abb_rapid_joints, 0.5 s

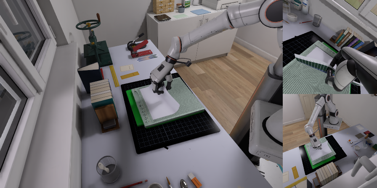R joints 106 31 96 26 58 -105, 15 -586 85, -2 12 -99, 75 -65 -10, 0, tips 24 55 155, 27 74 157, 10 64 89, -15 61 79, -31 60 72. Torso joints 444. Camera 659 -327 731, -61 -40 -68, -48 87 -8
MoveAbsJ [105.6,31.3,96.3,25.5,57.6,-105.0], vmax, fine, tool0;
g_MoveTo 0.0;
Set_thumb [24.1,55.4,154.9];
Set_index [26.5,73.7,157.0];
Set_middle [9.5,64.2,88.6];
Set_ring [-14.6,60.9,79.2];
Set_little [-31.1,59.7,72.0];
Set_torso [443.7];

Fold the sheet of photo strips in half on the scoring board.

MoveAbsJ [103.0,32.9,93.3,22.9,56.9,-100.0], vmax, fine, tool0;
g_MoveTo 11.0;
Set_thumb [22.1,37.3,158.9];
Set_index [23.5,92.8,160.5];
Set_middle [9.0,60.5,98.4];
Set_ring [-14.1,57.7,86.0];
Set_little [-30.1,56.5,78.2];
